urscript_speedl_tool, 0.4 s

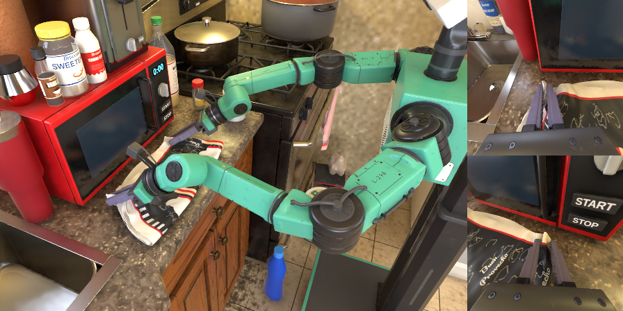R -181 604 838, -85 52 -9, -3 13 99, 21. L -277 569 554, -80 57 21, 26 0 97, 6. Camera 622, 0 62 78, 100 0 0

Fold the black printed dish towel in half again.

speedl(in_tool([-0.004, -0.018, 0.003, 0.01, -0.01, 0.02]), a=5) # right
rq_move(238) # right
speedl(in_tool([0.000, 0.000, 0.000, 0.00, 0.00, 0.00]), a=5) # left
rq_move(242) # left
